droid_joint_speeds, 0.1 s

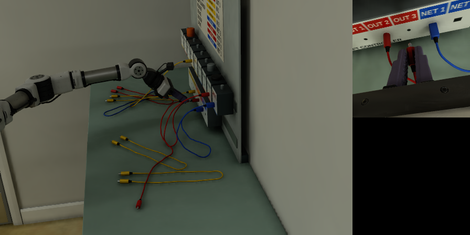R joints -70 87 86 65 90 44 5, 922 391 98, 76 1 -65, 2 -100 0, 13. Torso joints 605. Base. Camera 688 -1372 871, 10 90 -43, 99 -14 -6

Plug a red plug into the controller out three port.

[0.20, -0.08, 0.00, -0.30, -0.05, -0.06, 0.17, 1.00, 0.000, 0.000, 0.000, 0.00]
